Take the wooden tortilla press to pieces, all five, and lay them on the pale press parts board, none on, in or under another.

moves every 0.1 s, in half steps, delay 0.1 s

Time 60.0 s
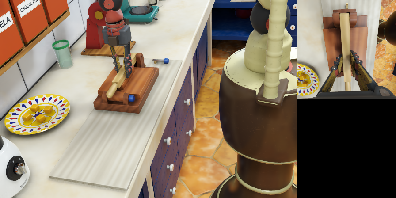C534 R458666541500600500596500473025e540530538

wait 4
R504494501
R504492501
R504488501
R502486501
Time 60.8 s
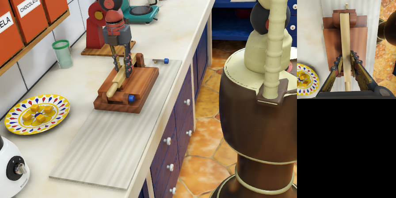C534 R459665541500600500596500473025e541530538

R502484499
R502484499
R502484501
R503484503
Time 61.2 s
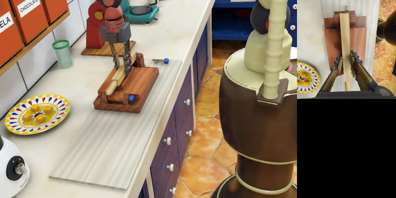C534 R459662541500600500596500473025e542529538

R502484501
R502484501
R502484501
R504484501
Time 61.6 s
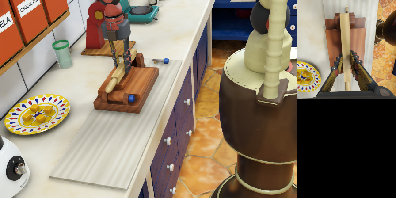C534 R459660541500600500596500473025e543528538

R504482499
R504482499
R502484501
R502486501
